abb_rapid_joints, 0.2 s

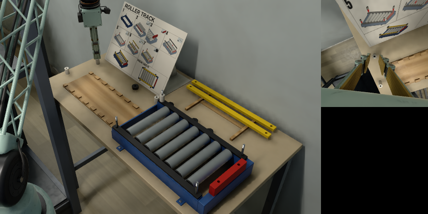R joints -40 51 77 0 53 70, 740 603 68, 0 0 -100, -50 -87 0, 36. Torso joints 55. Camera -42 -694 990, 52 55 -65, 73 -68 0
MoveAbsJ [-40.4,50.9,76.7,-0.1,52.6,70.3], vmax, fine, tool0;
g_MoveTo 36.0;
Set_torso [54.8];

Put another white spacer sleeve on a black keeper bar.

MoveAbsJ [-40.3,50.8,76.9,0.1,52.2,70.1], vmax, fine, tool0;
